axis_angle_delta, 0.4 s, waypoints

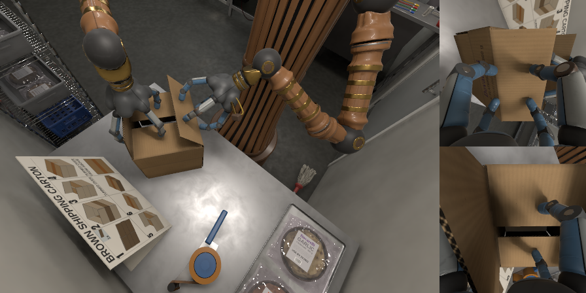R 712 -188 1105, -1 0 -100, -5 100 0, 149, tips 0 -85 179, 83 -1 179, -1 84 179, -85 0 179. L 582 -58 1130, 58 -52 -63, 81 22 55, 101, tips 0 61 179, 58 1 179, 0 -60 179, -59 0 179. Base. Camera 905 208 1700, -41 -18 -89, -56 82 9

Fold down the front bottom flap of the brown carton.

right position: 0.8 -0.7 3.0; rotation: -0.63 -0.78 -0.05 0.6; gripper: 15.1; thumb: 0.0 0.0 0.0; index: 0.4 0.1 0.0; middle: 0.0 0.1 0.0; ring: 0.0 0.0 0.0
left position: 0.8 -0.8 -4.0; rotation: 0.64 0.77 -0.03 10.5; gripper: 10.0; thumb: 0.0 -0.1 0.0; index: 0.1 -0.1 0.0; middle: 0.0 0.1 0.0; ring: 0.0 0.0 0.0
base: 0.0 0.0 0.0
